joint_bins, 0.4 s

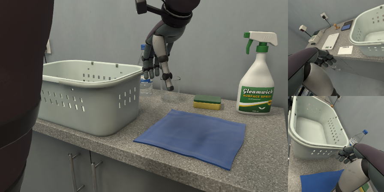R joints 17 -16 -10 96 2 60 -40, 384 -511 164, 0 0 -100, 100 9 0, 114, tips 15 -24 138, 21 107 141, 4 108 140, -13 108 136, -28 110 119. L joints -9 15 39 82 130 -75 -132, 488 -28 220, 0 0 -100, -100 0 0, 114, tips 15 24 137, 21 -109 141, 4 -109 141, -13 -110 136, -28 -111 118. Torso joints 380. Camera -112 -342 299, 91 -24 -32, -26 -96 -2

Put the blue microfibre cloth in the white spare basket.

125 169 75 78 181 175 31 251 128 129 128 128 127 128 128 126 128 128 127 128 128 127 128 128 128 128 128 128 128 128 255 128 128 128 128 128 128 128 128 128 128 128 128 128 128 128 128
